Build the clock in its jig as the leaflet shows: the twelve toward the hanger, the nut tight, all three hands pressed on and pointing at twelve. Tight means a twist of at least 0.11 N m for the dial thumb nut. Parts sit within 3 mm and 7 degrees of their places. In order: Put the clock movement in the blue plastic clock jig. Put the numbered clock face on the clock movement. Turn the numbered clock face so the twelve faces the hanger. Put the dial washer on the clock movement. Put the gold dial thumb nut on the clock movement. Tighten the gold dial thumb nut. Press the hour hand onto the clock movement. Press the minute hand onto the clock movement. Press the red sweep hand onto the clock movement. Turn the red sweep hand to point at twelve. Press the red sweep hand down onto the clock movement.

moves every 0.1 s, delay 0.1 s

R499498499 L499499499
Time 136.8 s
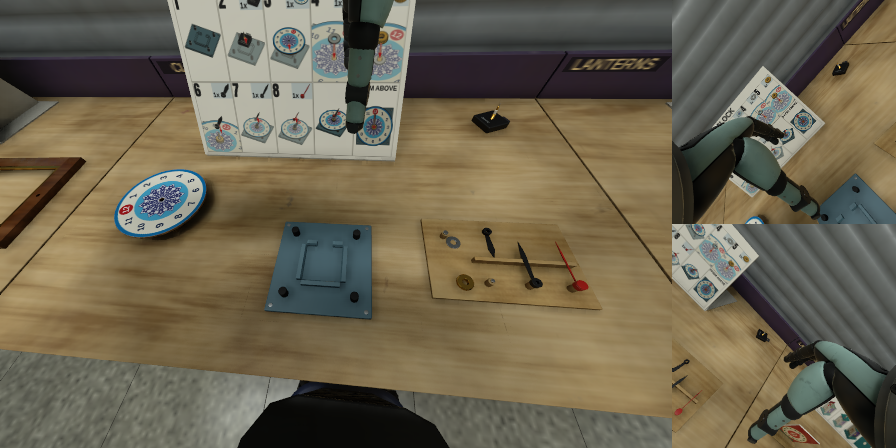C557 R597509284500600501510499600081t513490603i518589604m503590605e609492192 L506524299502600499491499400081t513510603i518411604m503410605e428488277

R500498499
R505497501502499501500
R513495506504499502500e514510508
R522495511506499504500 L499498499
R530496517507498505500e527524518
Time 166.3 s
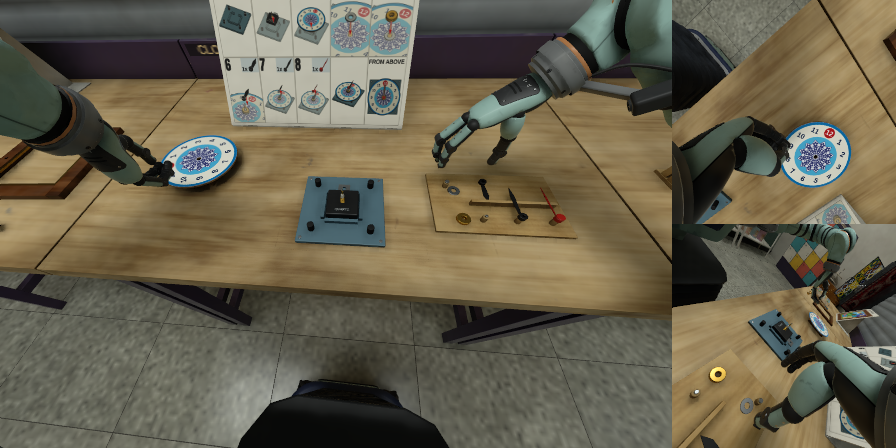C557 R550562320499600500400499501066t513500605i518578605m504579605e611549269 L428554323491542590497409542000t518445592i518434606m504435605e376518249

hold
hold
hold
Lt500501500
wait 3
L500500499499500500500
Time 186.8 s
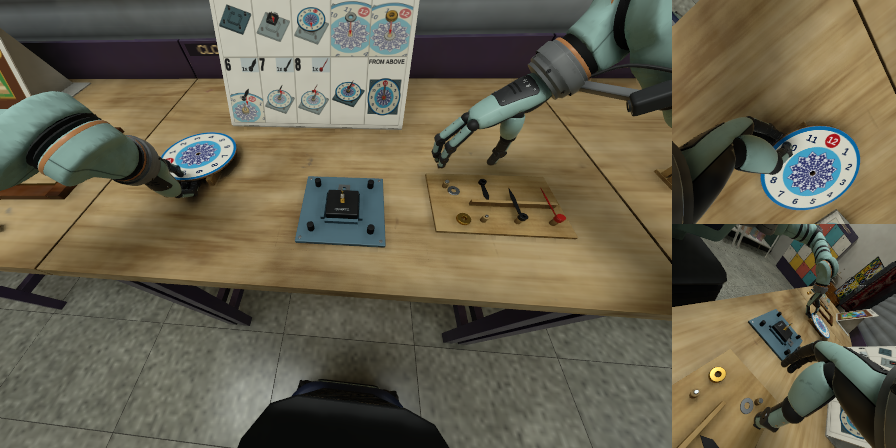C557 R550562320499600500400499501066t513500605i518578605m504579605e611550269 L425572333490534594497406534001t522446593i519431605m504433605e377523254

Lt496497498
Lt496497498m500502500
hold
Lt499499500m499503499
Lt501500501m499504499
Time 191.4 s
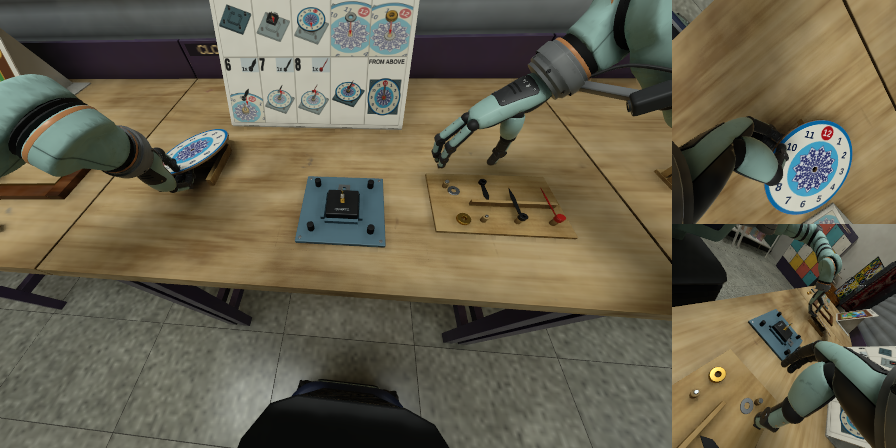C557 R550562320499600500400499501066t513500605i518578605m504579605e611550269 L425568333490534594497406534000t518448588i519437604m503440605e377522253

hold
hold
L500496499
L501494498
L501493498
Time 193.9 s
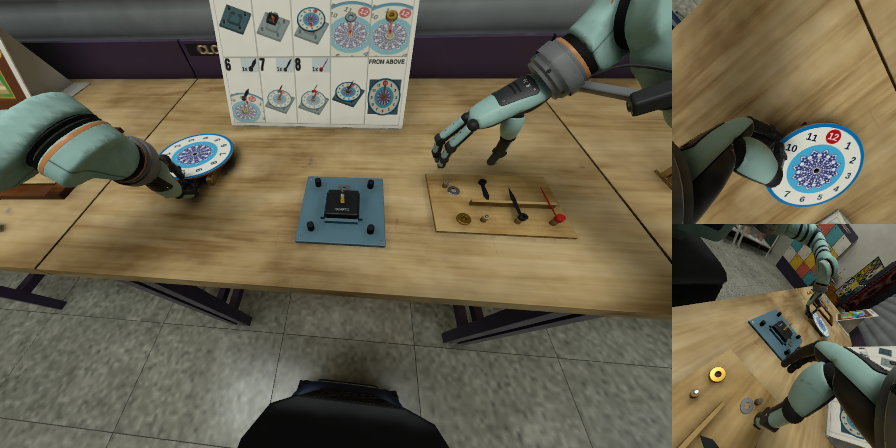C557 R550562320499600500400499501066t513500605i518578605m504579605e611550269 L426571333490534594497406534000t518448584i519437604m503432605e377523254

Lm500505500
Lt501500497
Lt499508508i500494500m500494500
Lt499517512i500489500
Lt499518512i500489500
Lt498519509i499495501
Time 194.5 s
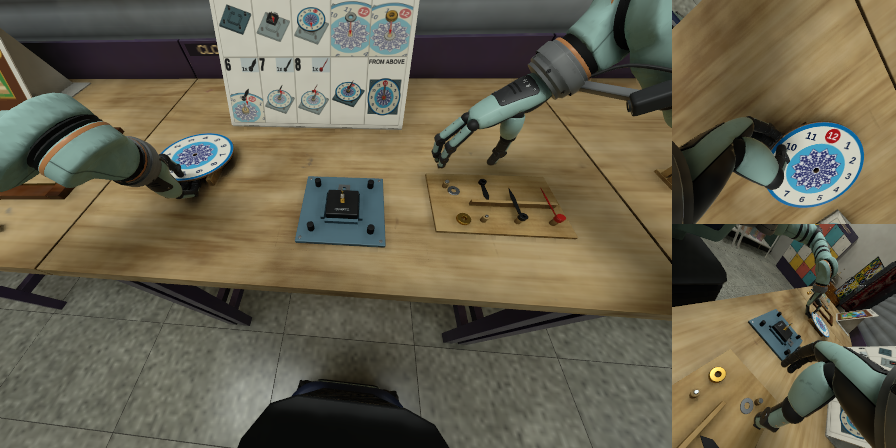C557 R550562320499600500400499501066t513500605i518578605m504579605e611550269 L426572333490534594497406534009t518454589i519432604m503432605e377523254

Lt497516506i499501501
Lt497512505
Lt497510504
hold
hold
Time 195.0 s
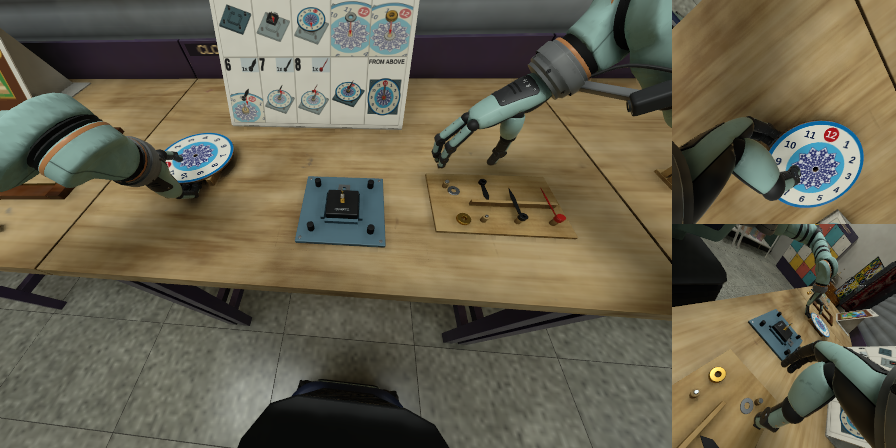C557 R550562320499600500400499501066t513500605i518578605m504579605e611550269 L426572333490534594497406534035t514477600i518429605m503430605e377523254

hold
L500499499499500500500
L500499499498500500500
L500499499497500500500
L501499499496500500500
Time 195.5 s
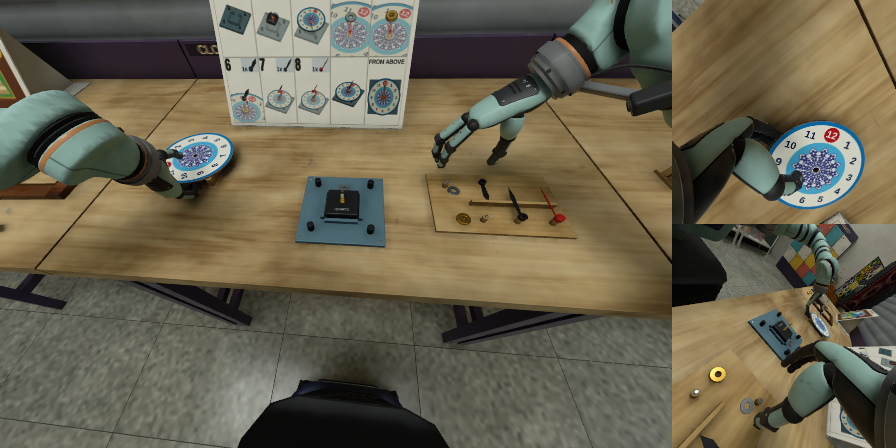C557 R550562320499600500400499501066t513500605i518578605m504579605e611550269 L425572333490536593497407536039t513481601i518429605m503430605e377523254

L501499498496500500500m500499499
L501499496496500499500m500498499
L500499495497500500500m500497499
L500499494m500496500
L500499492m500494501
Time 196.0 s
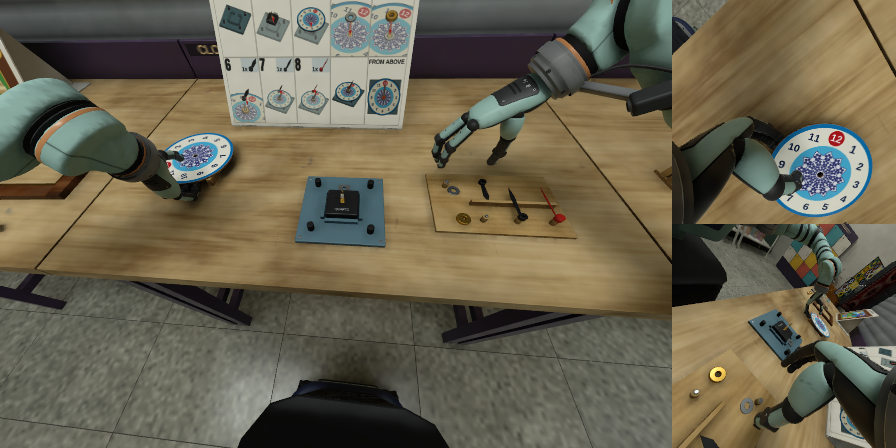C557 R550562320499600500400499501066t513500605i518578605m504579605e611550269 L426572331490542590497409542038t513481601i518429605m503432604e377523255

L501499490m500494502
L501499490
L501500491m500494502
L501500493m500494501
L500499495m500493500
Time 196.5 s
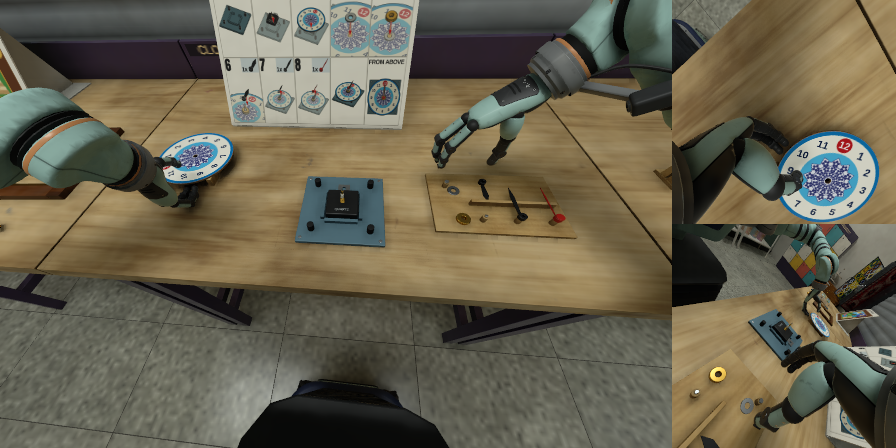C557 R550562321499600500400499501066t513500605i518578605m504579605e611550269 L426573327490542590497409542038t513481601i518429605m504431606e376523253

L500496497499500500500m500493498
L500491497m500494497
L500485497498500500500
L500480497496500499500t500501501m500502499
L499475498496500499500t500502502i500501500m500504501
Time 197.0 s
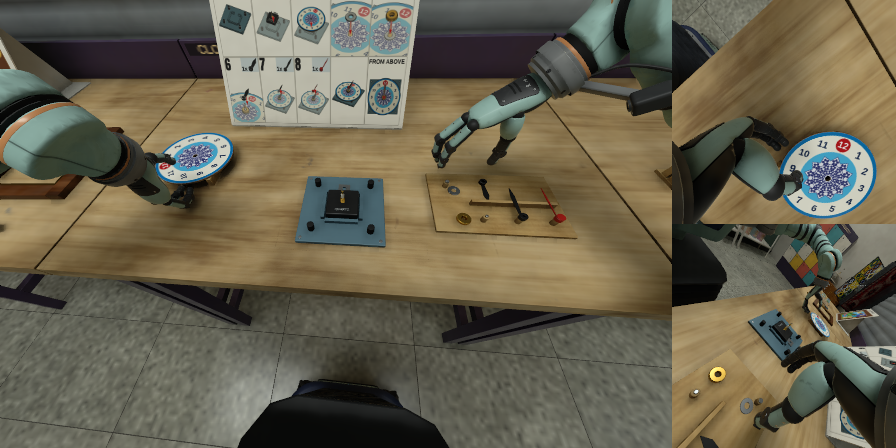C557 R550562320499600500400499501066t513500605i518578605m504579605e611550269 L426568326490545589497411545041t513481601i518429605m503425604e376522251

L498472499497500500500t500502502m500504501
L497470500497500500500t500501502i500501501m500503501
L495471501497500500500
L493474502497500500500t500500501
L493479501
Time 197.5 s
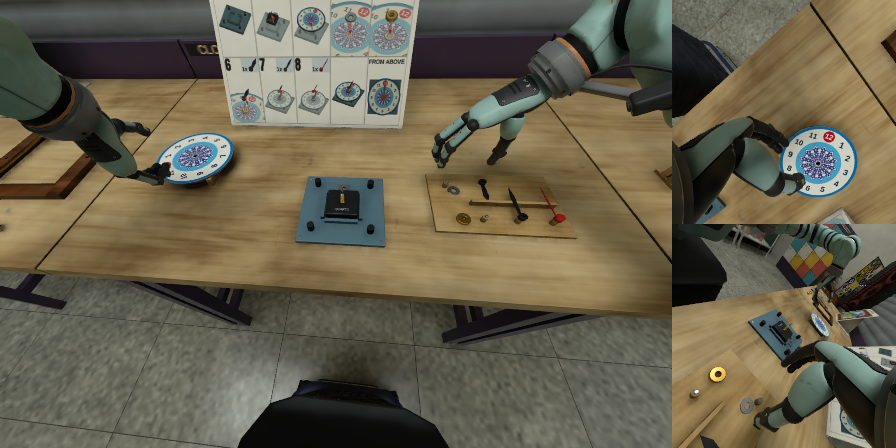C557 R550562320499600500400499501066t513500605i518578605m504579605e611550269 L424554326491551586496414550041t513483604i518430606m504430605e377519251

L495484501499500500500
L497489501499500500500
L499494501
hold
hold
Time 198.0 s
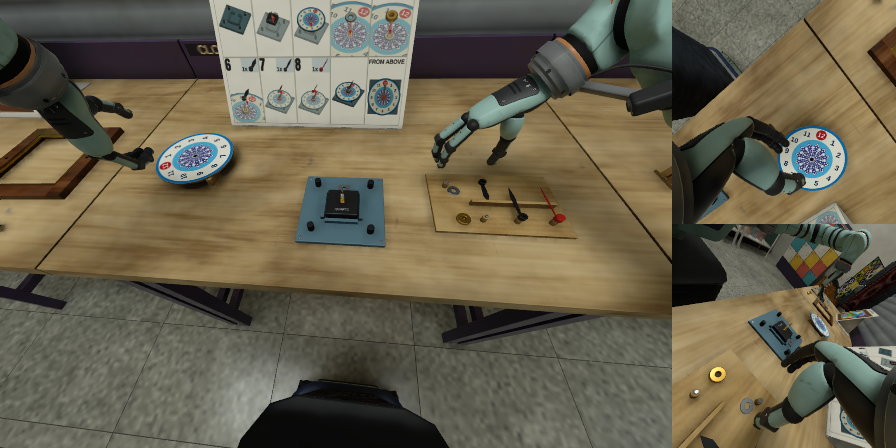C557 R550562320499600500400499501066t513500605i518578605m504579605e611550269 L422548327491553584496415553040t513483604i518430606m504430605e377518251

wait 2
L503499499500501499500
L508501500500503496500
L513502502499505493500
L517503503499506490500
L522503503500507487500
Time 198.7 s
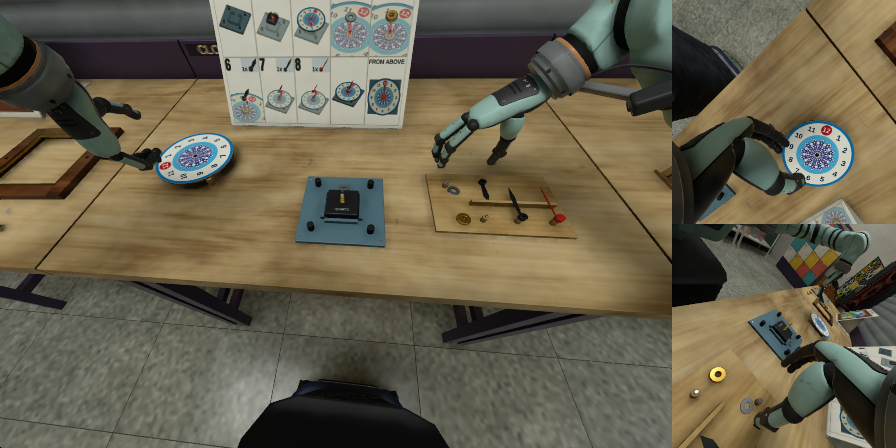C557 R550562320499600500400499501066t513500605i518578605m504579605e611550269 L425550328498554584493416553040t513483604i518430606m504430605e377519252

L527501503500508483500
L532499504501509479500
L536495506501508475500
L538490507502506471500
L537483510503503467500
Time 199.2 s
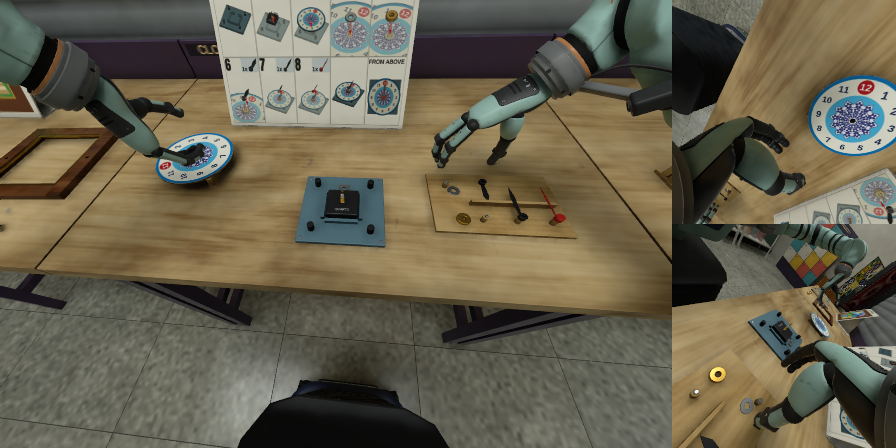C557 R550562320499600500400499501066t513500605i518578605m504579605e611550269 L442550331527549583473421555040t513483604i518430606m504430605e378520254

L533476514503499463500
L526470519503494461500
L515465526503488459500
L501463533503482458500
L485467540501475459500
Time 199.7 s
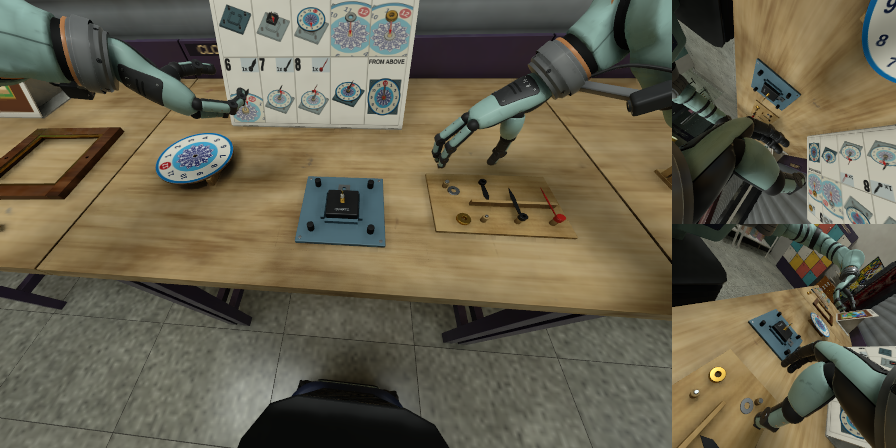C557 R550562320499600500400499501066t513500605i518578605m504579605e611550269 L458537341544518588425454547040t513483604i518430606m504430605e377524256

L466475545497468460500
L449487546494463463500
L443493542495462470500e501512507
L448491535497464479500e503516513
L453498529493467487500e506517517
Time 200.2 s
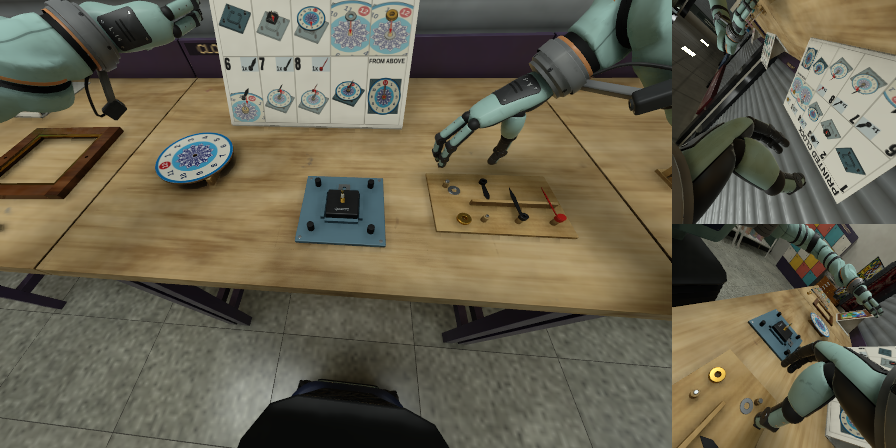C557 R550561320499600500400499501066t513500605i518578605m504579605e612549269 L436525364494507600402519492040t513483604i518430606m504430605e377528257

Re497496499 L457506520487470492500e507515517
L462522511480474496500e507517517
L469532501474480499500e508516516
L475544495469485493500e506518514
L475541489469486479500
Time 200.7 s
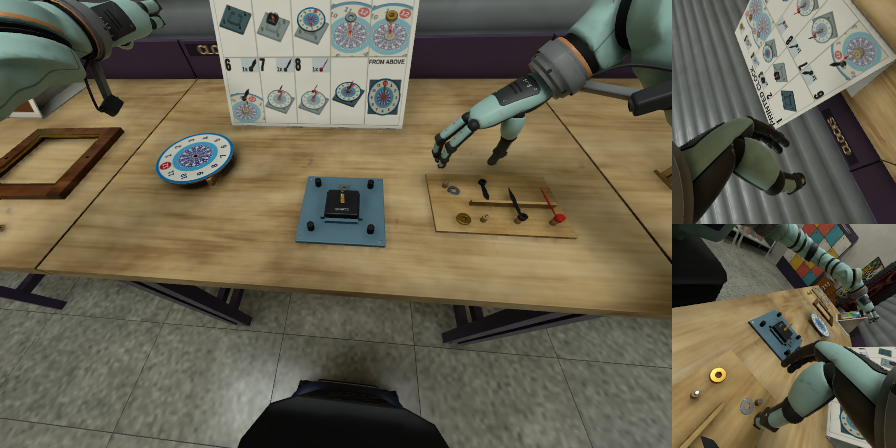C557 R550562320499600500400499501066t513500605i518578605m504579605e612550269 L413536373449537578422519440040t513483604i518430606m504430605e379537265

L477538483470486469500e500506500
L482526477473486467500
L488521473475488469500e499502498
L494517475477490471500
L498510479479491473500
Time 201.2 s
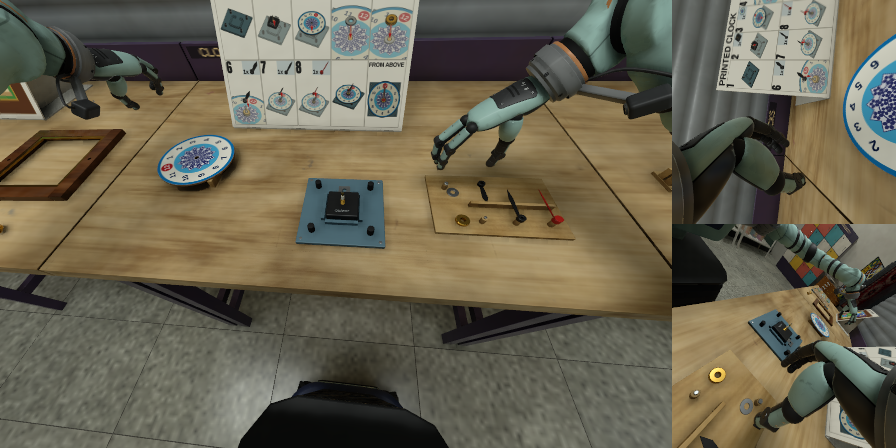C557 R550562321499600500400499501066t513500605i518578605m504579605e612550269 L403557362471590532448513416040t513483604i518430606m504430605e378539263

L496502481482486471500
L492494481485481470500
L490489483487480472500
L492488487488482476500
L494489491491486481500
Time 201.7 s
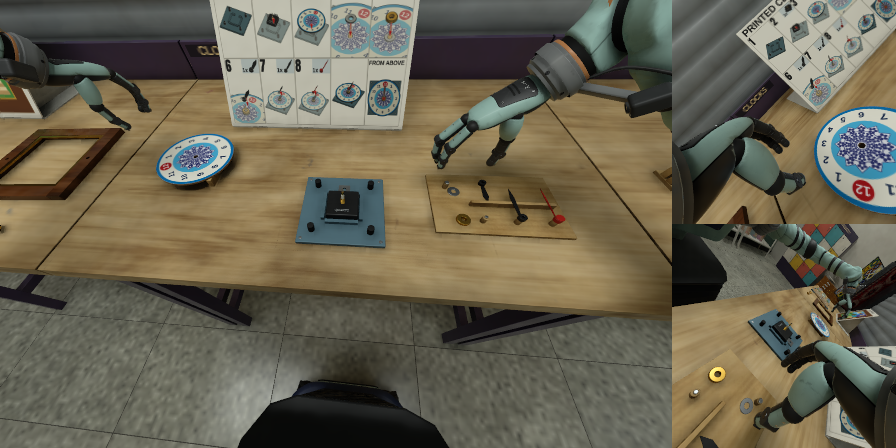C557 R550562321499600500400499501066t513500605i518578605m504579605e612550269 L402558350520598501480505402040t513483604i518430606m504430605e376535258

L496491494494490486500
L497493495496494492500
L499496496498498497500
hold
L501498499500500500500
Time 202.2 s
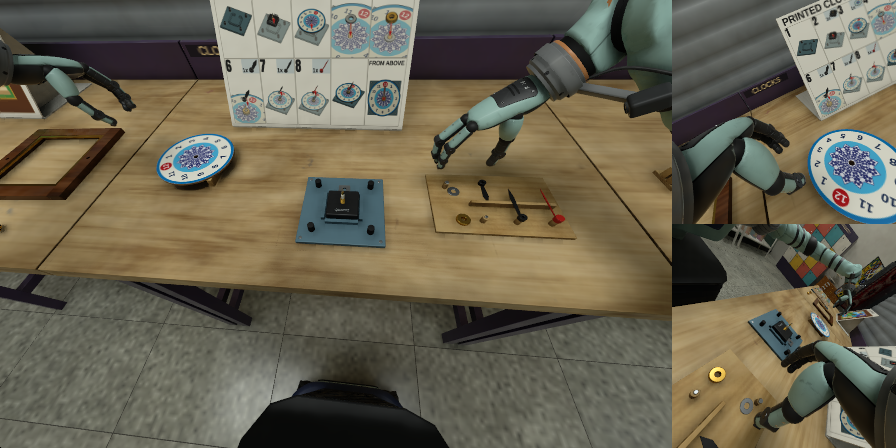C557 R550562321499600500400499501066t513500605i518578605m504579605e612550269 L400554347542590495497497400040t513483604i518430606m504430605e375534256

hold
hold
L502498498 B500501500
L504498498 B500503500
L507499497 B501506500
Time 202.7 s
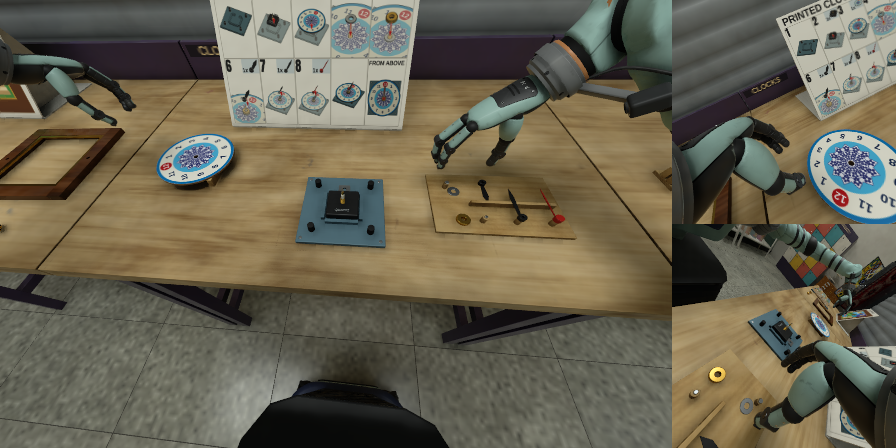C557 R550562321499600500400499501066t513500605i518578605m504579605e611550269 L401554347542590495497496400040t513483604i518430606m504430605e375534256

L509499496 B501509500
L510499497 B501512500
L512499496 B501513500
L513498496 B502513500
L513498496 B502513500
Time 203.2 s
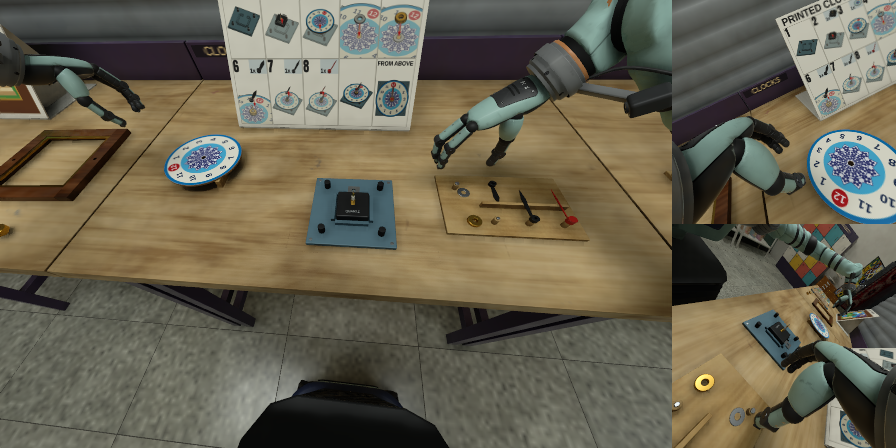C557 R550562321499600500400499501066t513500605i518578605m504579605e612550269 L406554346542591495497496400040t513483604i518430606m504430605e375533255

L512498496 B501512500
L509498496 B501509500
L507497496 B501507500
L505498498
hold
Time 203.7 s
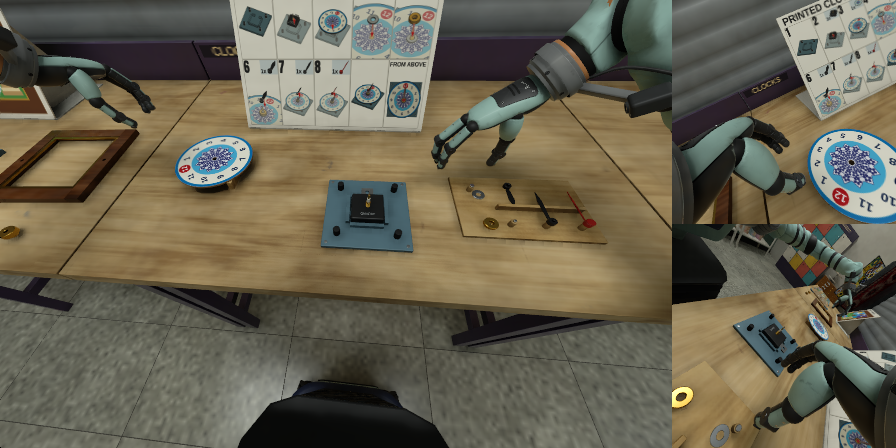C557 R550562321499600500400499501066t513500605i518578605m504579605e612550269 L411554345542591495497496400040t513483604i518430606m504430605e375533255

hold
hold
hold
Ri500499500m500499500 Lt500504500i500502500m500503500
R496497500500502500500t500502500i500498500 L500499498t500511500i500497500m500497500
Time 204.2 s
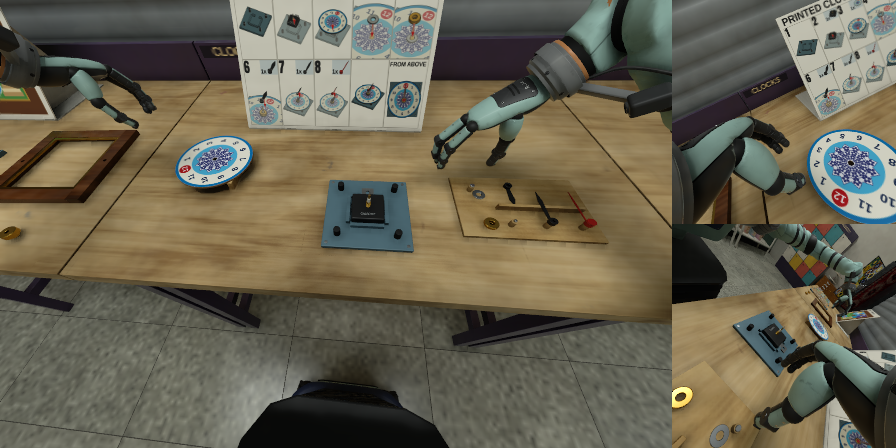C557 R550562321499600500400499501066t513500605i518578605m504579605e611550269 L411554345542590495497496400040t513483604i518430606m504430605e375533255

R492495501499504500500t500509500i500494500m500497500 L501499497500499500500t500514500i500493500m500493500
R486491502498507501500t500502500i500498500m500499500 L500499496500498500500
R481487503497510501500i500501500m500499500 L500499495500498500500
R476485504496512501500 L500499494500497500500
R474484506496513501500 L500500493500496500500
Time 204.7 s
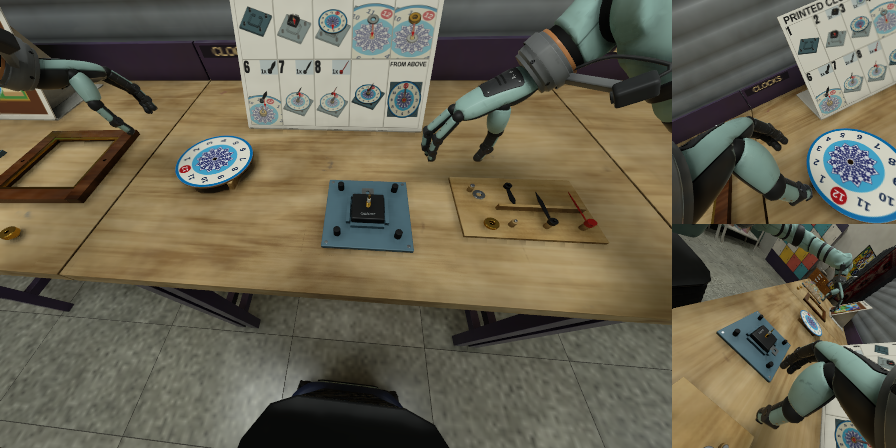C557 R544559322498600497401499511060t513504605i518575605m504577605e609548272 L411555344542590496499496400060t513497604i518424606m503424605e374532253

R473486507497514501500 L501501493500496500500
R472489508497515501500 L501501493500497500500
R471493509496515502500 L501501494500497500500
R470496509496514502500 L500502495500496500500
R470498509497514502500 L501503495500496500500
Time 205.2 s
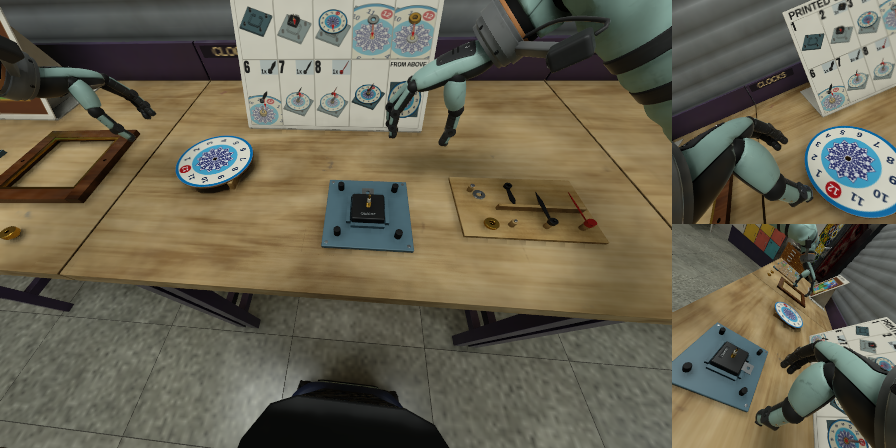C557 R528553327495599489407499537062t512503605i518576605m504577605e600542278 L412556342543590499506496400061t513498604i518424606m503424605e374528249

R471499509498514503500 L501503495500497500500
R471499509498514504500 L501503494500497500500
R471498508497515504500 L500503495500496500500
R470499509497515504500 L500502495500496500500
R469500510497515503500 L500503496500496500500
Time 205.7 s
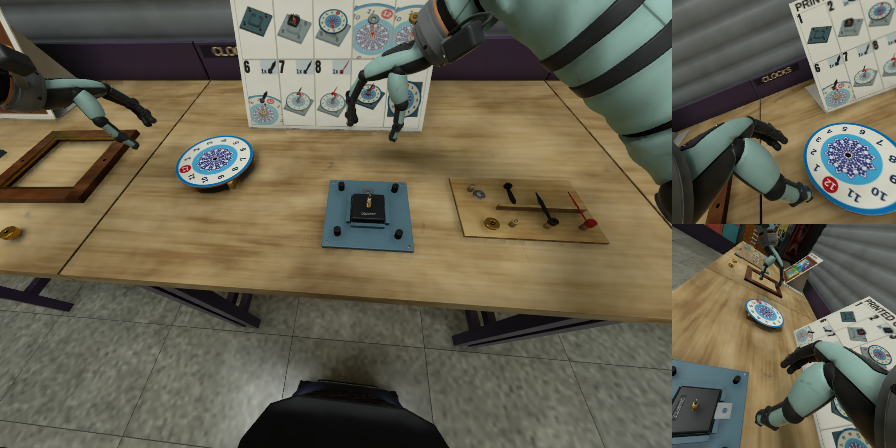C557 R511553332487598485421499561062t512503605i518576605m504577605e590540284 L412559340543590502513496401061t513498604i518424606m503424605e373525245

R468500509497514503500 L500504496500497500500
R468499508498514504500 L500505496500497500500
R468498507498515504500 L501505497500496500500
R468497508497515503500 L502504497500496500500
R466498510498515503500 L501504497500497500500
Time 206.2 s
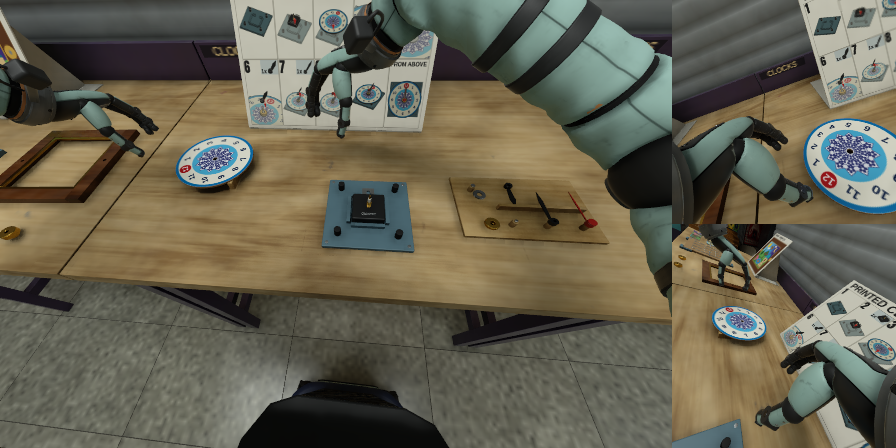C557 R493553338477596483440499580062t512503605i518576605m504577605e577537288 L412562339543590505520496402061t513498604i518424606m503424605e373524243

R463501512499515503500 L501505497501497500500
R460505513499515503500 L501506497
R459508513499515504500 L501506498500499500500
R461511512499515504500 L502506499
R466514511499515503500 L502506499
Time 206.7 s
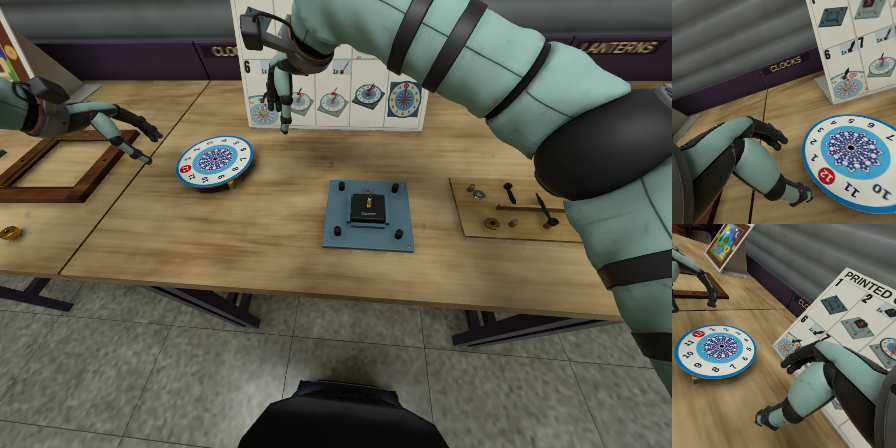C557 R472555345467594486464501593062t512503605i518577605m504577605e556534289 L412566338542590507524496403061t513498604i518424606m503424605e374523243

R474516508499515503500 L502507499
R482518504499514503500 L502507499
R489521501500509502500 L502506499
R495522499 L502506498
R499519498 L501504498
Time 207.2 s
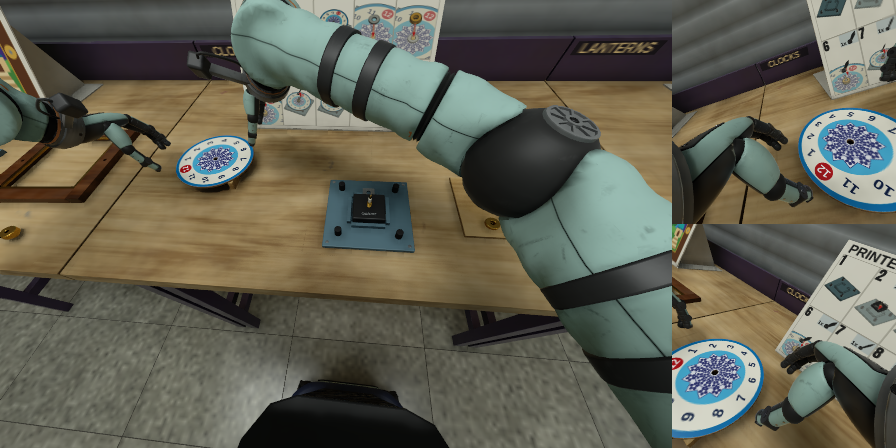C557 R459565350461592492488503599062t512503605i518577605m504577605e541536287 L413571338542590507524496403061t513498604i518424606m503424605e373524243

R500514498 L500501498
R500506498
L501499499
hold
hold
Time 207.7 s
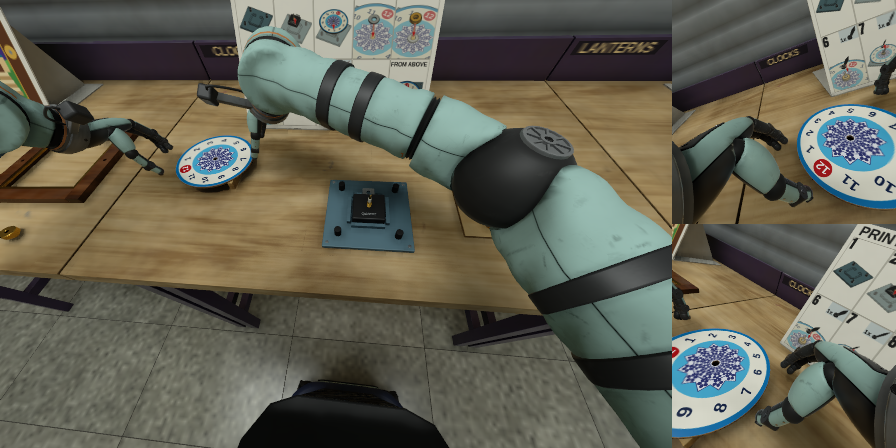C557 R458572350460592493488503599062t512503605i518577605m504577605e541540288 L413573338542590507524496403061t513498604i518424606m503424605e373525243

hold
hold
R502498498
R503498498
hold
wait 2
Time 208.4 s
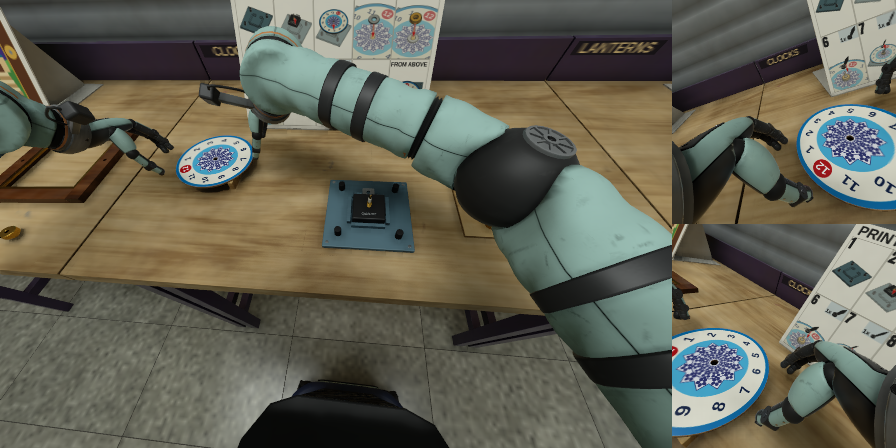C557 R459572350460592493488503599062t512503605i518577605m504577605e542540288 L413573338542590507524496403061t513498604i518424606m503424605e373525244

R499499498 L501500499
R498501497 L501502499
R497504497 L502505500
R497507498 L503506501
R497508498 L504507501
R498507497 L504507500
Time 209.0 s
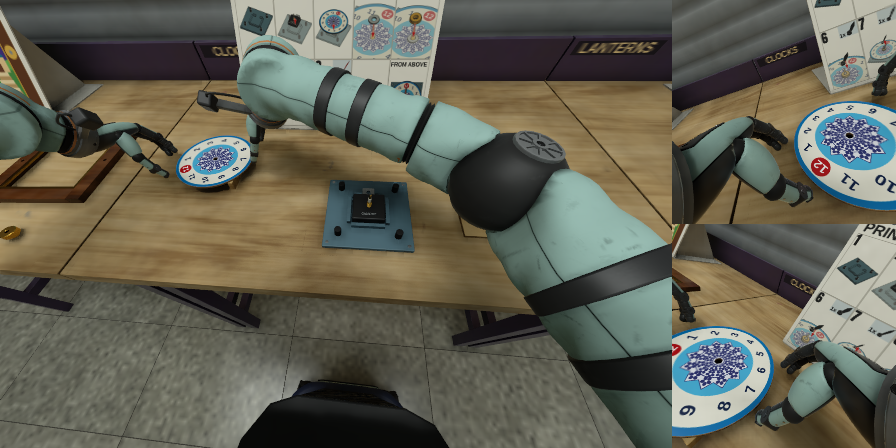C557 R457575349460592493488503599062t512503605i518577605m504577605e540541287 L414575339542590507524496403061t513498604i518424606m503424605e373526245

R499505497 L503505499
R500503498 L502503499
L502501499
R500499498 L502499499
R499499498 L503497499
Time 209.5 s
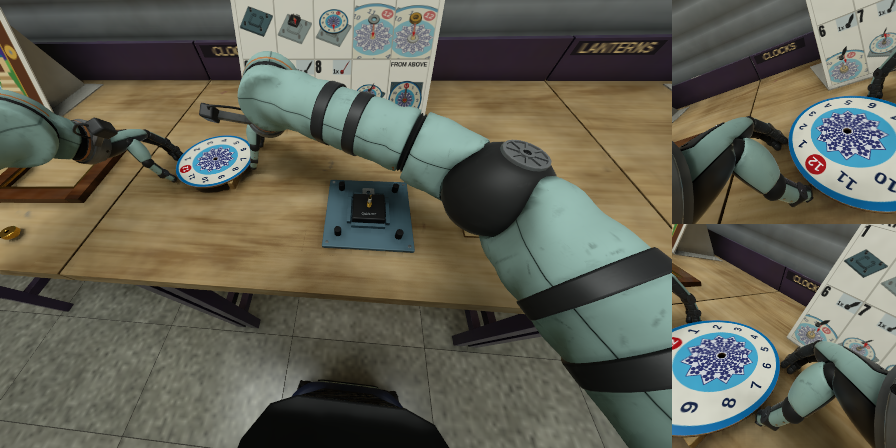C557 R456578349460592493488503599062t512503605i518577605m504577605e539543287 L415579339542590507524496403061t513498604i518424606m503424605e373528246

R498498498 L503497499
R498498498 L503498500
R498498497 L504498500
L504498500
R499498497
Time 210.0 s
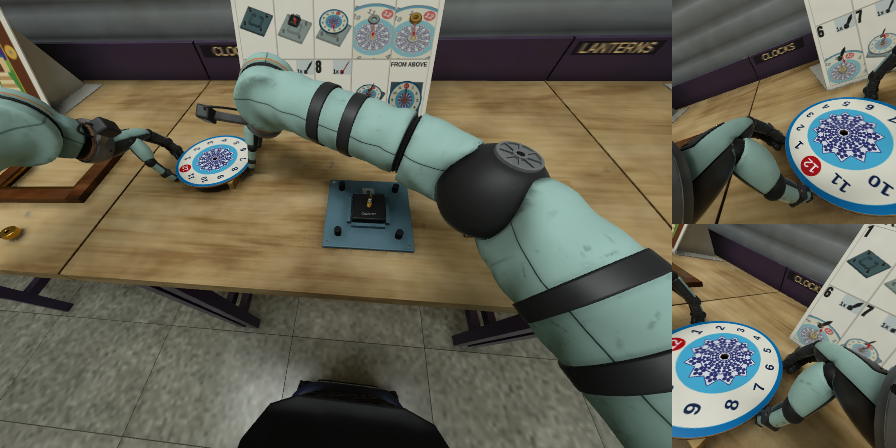C557 R454578349460592493488503599062t512502605i518577605m504577605e538543287 L416579340542590507524496403061t512498604i518424606m503424605e373529247

Li500499499
Rt502499500 Lt503500500
hold
Ri501499500 Li500498500
Lt504500501
Rt503499500 L502497499
R500497498i502499501 L502496499t505500501
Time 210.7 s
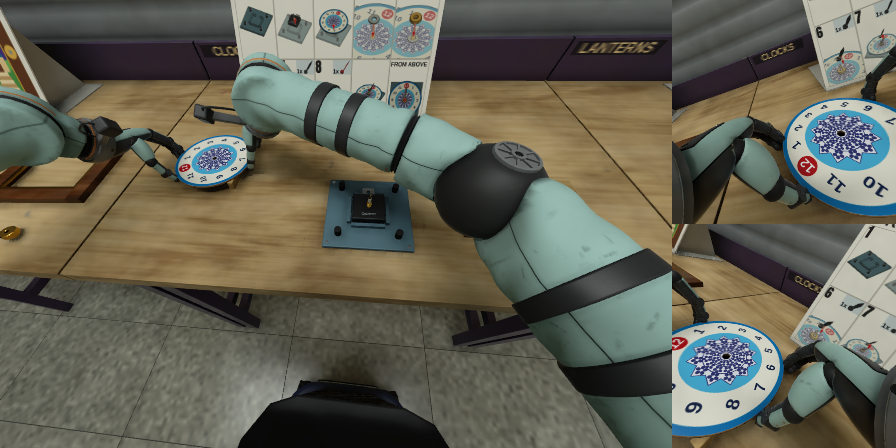C557 R454578349460592493488503599062t512502605i517577605m504577605e537543286 L417579340542590507524496403062t511498604i518423605m503424605e373530247

R500495497i502498501 L501494499
R501494496 L501493499
R501492497 L501492499t505499500
R500491497 L501492499t504500500i500500501
R500490497i501497500 L501491499t502496500i500504500m500501500
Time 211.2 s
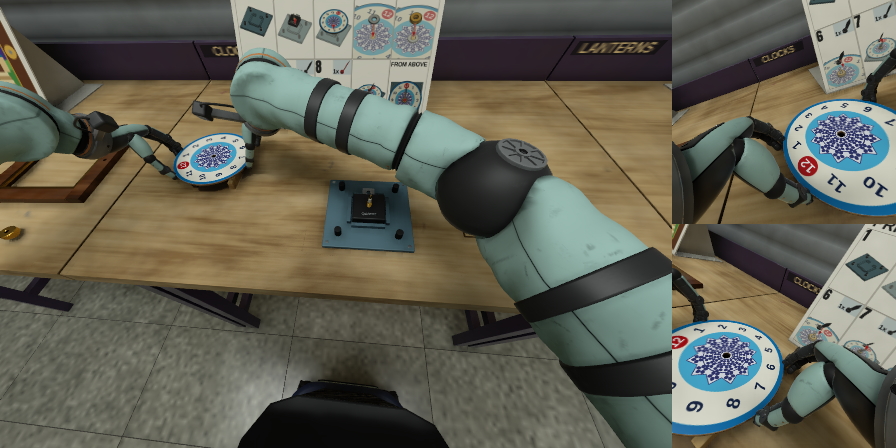C557 R454576348461592493489503599064t514501605i518578606m504577605e538542287 L417576340542590507524496403063t511499605i517423605m503424605e373529247

R500490498t500501500i501496500 L501491499t502491500i500506500m500503500
R500491498 L501492499t502490501i500506500
R500493497t499501500 L501493499t502493500i500502500m500501500
R500495497t499500500 L502494499t503497500i500499500
R500496497 L502495499t503500500i500497500m500499500
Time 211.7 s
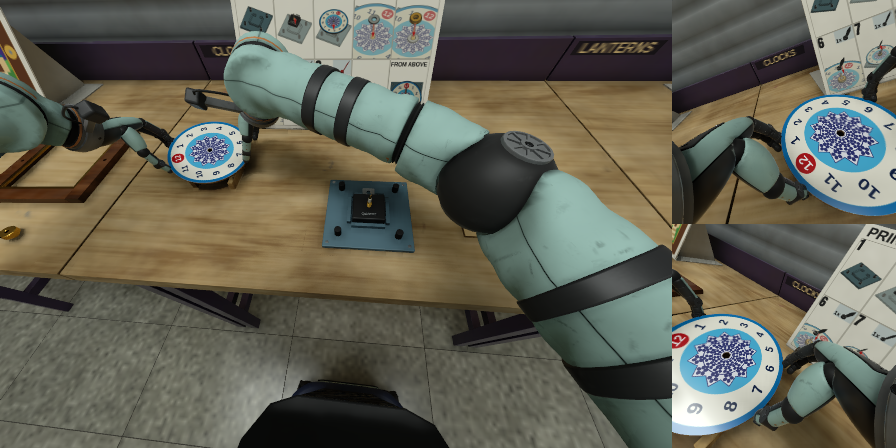C557 R454573349461592493489503599062t514502605i518577605m504577605e537540286 L416573340542590507524496403053t509493605i517429605m504426605e373528246

Lt504501500m500498500
Lt504501500i500498500
L502498498t504501500i500498500
hold
Lt504500501
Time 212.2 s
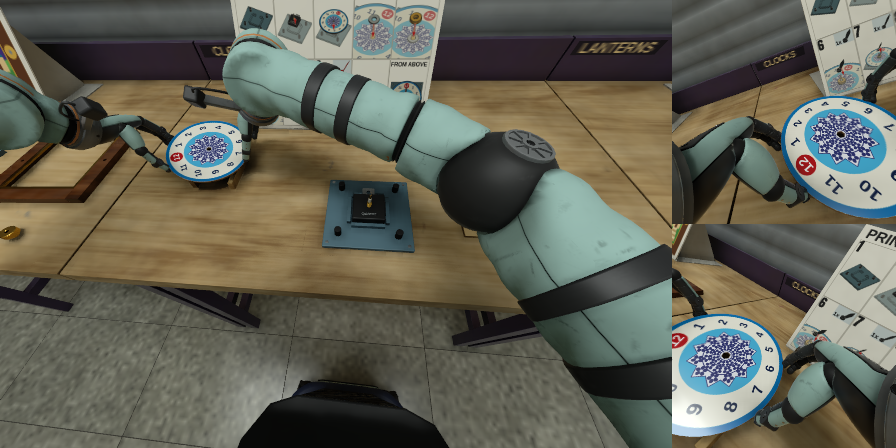C557 R454572348460592493489503599062t513502604i518577605m504577605e537540286 L417572340542590507524496403059t509497604i517426605m503424605e373528246

R500498497 L501499499
R499499497 L501500498m500499500
R499501497 L501501498t503499500i501499500
R500502498i502497500 L501502498t503497500i501500500
R501504498 L501504499t504495500i500501500m500501500
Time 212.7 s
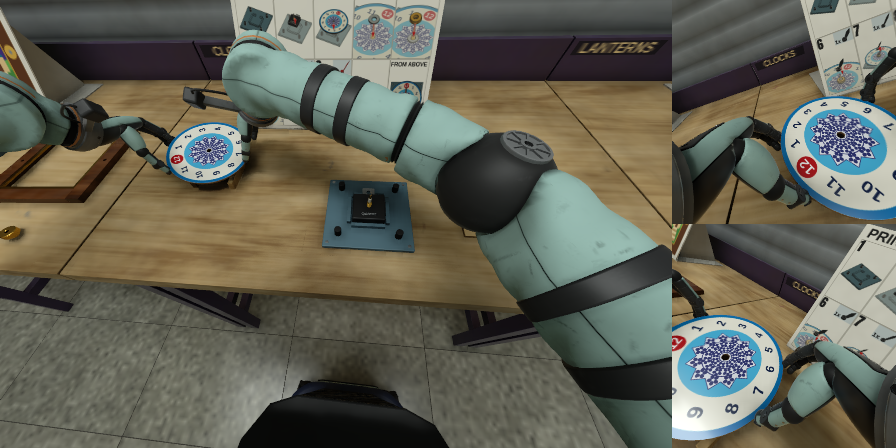C557 R454573348461592493489503599062t513502604i518577605m504577605e537540286 L417573340542590507524496403062t509499604i517425605m503424605e373528246

R501505498 L501505499
R501505498i501498500 L501505499t503497501
R500504498 L501505499t503499501
R501504498 L500505499i501500500m500499500
R503504498i501499501 L499504499
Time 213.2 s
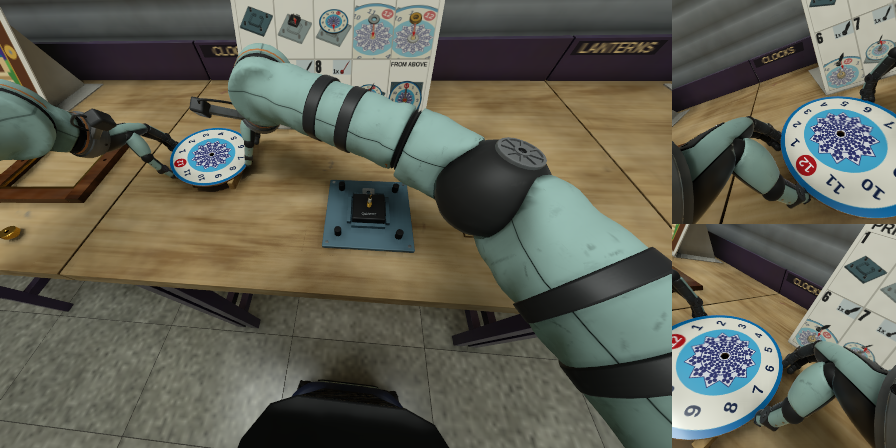C557 R454576349460592493489503599062t513502604i518576605m504577605e537542286 L417576340542590507524496403060t510497604i517425605m503425605e373529246

R504503498 L498503498i500499500
R505501498 L497501497t502500500i500499500
R507500498500501500500 L495499498
R507498498500502500500i499501500 L494498499500501501500t501500500
R506497499500502500500 L494499499500502501500t500501500i500499500
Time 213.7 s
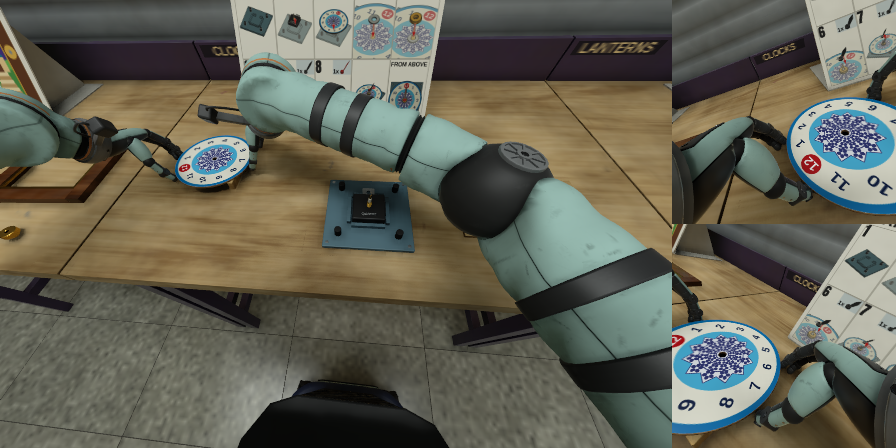C557 R456578348460592493489503599062t513502604i519575606m504577605e539543287 L415578339543590507524496403060t513497605i518424605m503424605e373528246

R506497499500502500500i499501499 L494499499
R505497498 L495497499500501500500
R503497498500501500500 L497496499
R502497498i500501500 L498496499500501500500
L498497499
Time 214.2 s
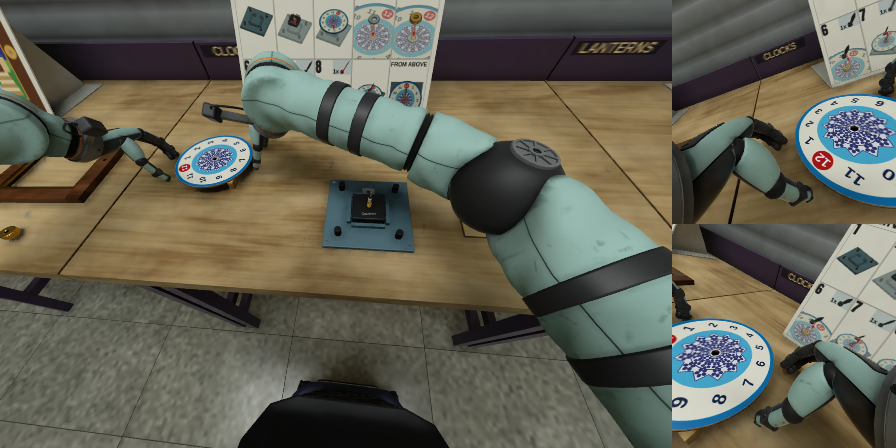C557 R458578349460592494492503600062t513502604i518576605m504577605e542543288 L412578340542590506522496402061t513498605i518424605m503424605e373528245

hold
hold
hold
Lm500510501
Lm499507502
Lm500513498
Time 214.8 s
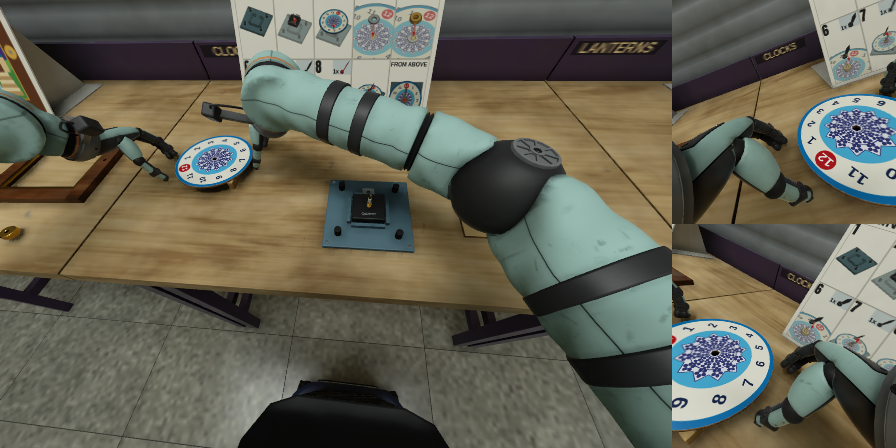C557 R458577349460592494492503600063t513502604i518577605m504577605e542543288 L411578340542590505521496402060t513498605i518423605m503426605e373528245

Lm500513497
Lm501513497
Lm501512496
Lm500512495
Lm500512494
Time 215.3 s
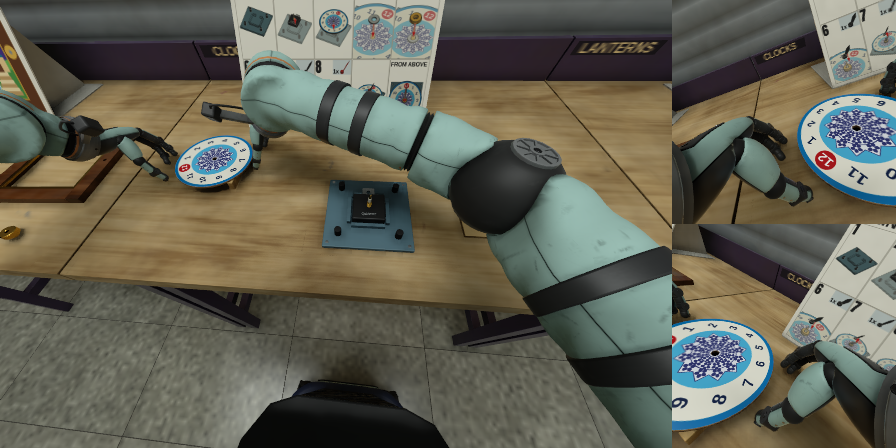C557 R458577349460592494492503600063t513502604i518577605m504577605e542543288 L411578340542590505521496402051t513498605i518423605m504446602e373528245

Lm500511493
Lm501510493
Lm501510492
Lm501509492
Rm500494500 Lm501508491
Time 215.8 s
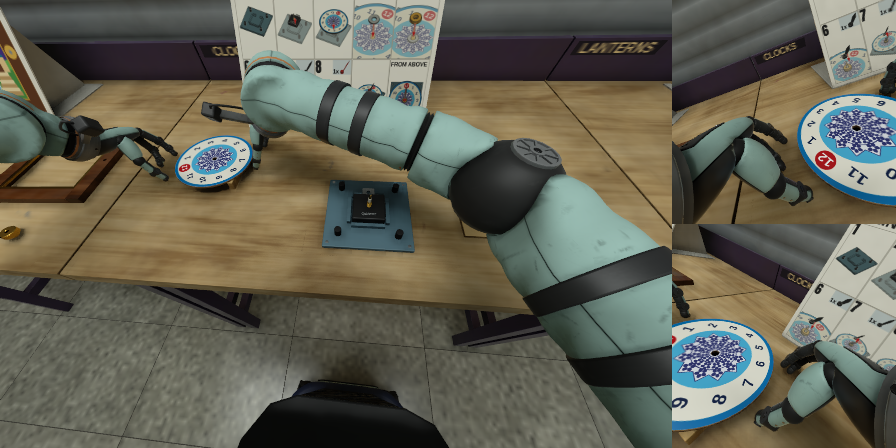C557 R458577349460592494492503600063t513502604i518577605m504577605e542543288 L411578340542590505521496402042t513498605i518423605m504463592e373528245

Rm500490501 Lm500507491
Rm499493502 Lm500505492
Rm500487497 Lm500503493
Rm500487497 Lm500501495
Rm500487496 Lm500500496
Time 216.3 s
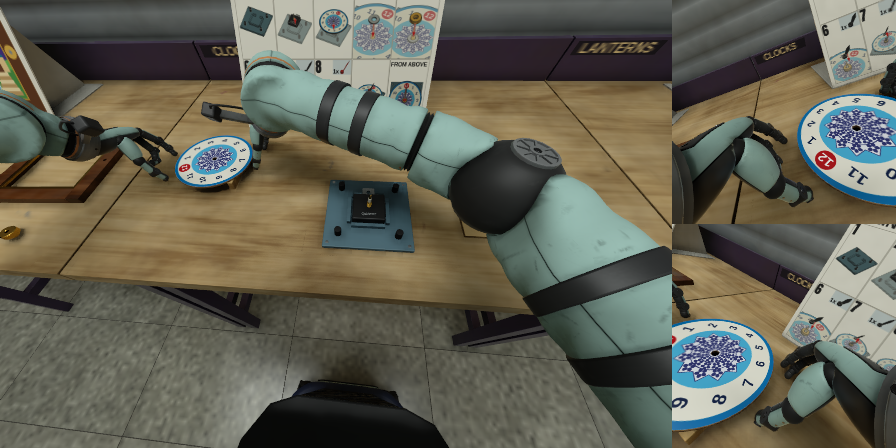C557 R458577349460592494492503600057t513502604i518577605m503566606e542543288 L411578340542590505521496402037t513498605i518423605m505473578e373528245

Rm500488495 Lm500499496
Rm501488494 Lm500499496
Rm501489494 Lm500499496
Rm501489493 Lm500499497
Rm500490492
